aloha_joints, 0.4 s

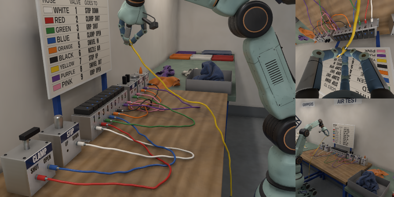R joints -17 5 54 -34 93 -29, 516 -9 370, 33 -43 -84, 79 62 -1, 4, tips 0 -17 144, 4 5 144, -5 4 145. Torso joints 73. Base. Camera 173 887 461, 28 -91 -30, -96 -29 -1
[-0.292, 0.087, 0.948, -0.602, 1.629, -0.505, 0.03, 0.000, -0.017, 0.144, 0.004, 0.005, 0.144, -0.005, 0.004, 0.145, 0.073, 0.000, 0.000, 0.000]

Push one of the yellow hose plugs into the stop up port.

[-0.483, 0.089, 0.977, -0.599, 1.544, -0.612, 0.17, 0.000, 0.006, 0.132, -0.023, -0.014, 0.117, 0.023, -0.014, 0.117, 0.073, 0.000, 0.000, 0.000]
